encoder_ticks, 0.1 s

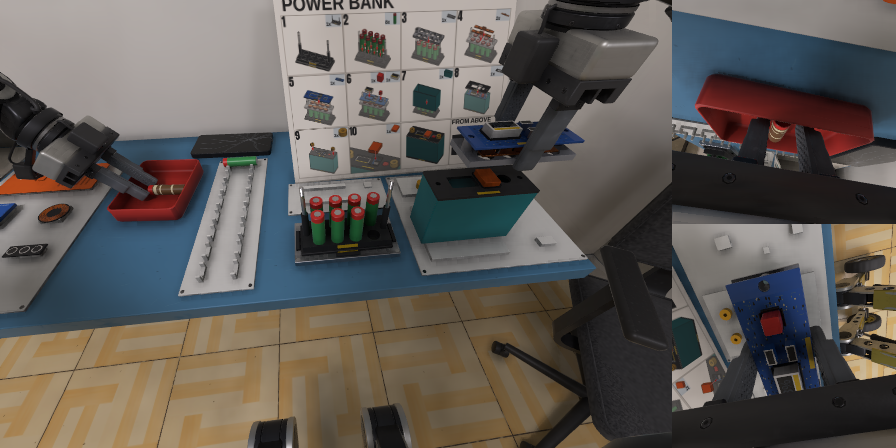R joints 118 59 -94 111 -69 103 -36, 380 -251 153, 0 0 -100, -100 -1 0, 50. L joints 84 52 -86 61 -54 86 92, 524 295 18, -5 -62 -78, 100 -8 0, 26. Torso joints 280. Base. Camera 119 -9 327, 67 -7 -74, -11 -99 0
3390,2717,981,3314,1261,3223,1636,50,3009,2645,1070,2739,1433,3027,3090,26,280,0,0,2048

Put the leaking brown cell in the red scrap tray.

3390,2717,981,3314,1261,3223,1636,40,3016,2646,1072,2740,1433,3033,3096,32,280,0,0,2048
